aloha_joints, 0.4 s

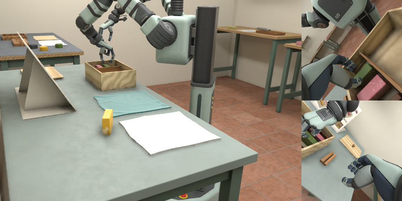R joints 148 32 38 111 24 -17 -49, 502 -112 182, 0 0 -100, 73 69 0, 27, tips 13 19 104, 17 59 105, 3 59 105, -10 59 102. L joints 134 -9 -6 94 -67 -50 -85, 408 67 95, -1 -2 -100, 70 71 -2, 29, tips 14 -16 104, 20 -58 106, 6 -58 106, -8 -36 47. Torso joints 656. Base. Camera -284 1452 423, 29 -90 -34, -95 -31 2
[2.339, -0.155, -0.111, 1.635, -1.171, -0.869, -1.481, 0.37, 0.014, -0.016, 0.104, 0.020, -0.058, 0.106, 0.006, -0.058, 0.106, -0.008, -0.036, 0.047, 2.579, 0.554, 0.660, 1.938, 0.424, -0.305, -0.854, 0.34, 0.013, 0.019, 0.104, 0.017, 0.059, 0.105, 0.003, 0.059, 0.105, -0.010, 0.059, 0.102, 0.656, 0.000, 0.000, 0.000]

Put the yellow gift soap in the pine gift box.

[2.369, -0.136, -0.095, 1.630, -1.188, -0.902, -1.443, 0.35, 0.013, -0.019, 0.104, 0.020, -0.059, 0.106, 0.006, -0.059, 0.106, -0.008, -0.034, 0.055, 2.578, 0.554, 0.660, 1.937, 0.424, -0.305, -0.855, 0.34, 0.013, 0.019, 0.104, 0.017, 0.059, 0.105, 0.003, 0.059, 0.105, -0.010, 0.059, 0.102, 0.656, 0.000, 0.000, 0.000]
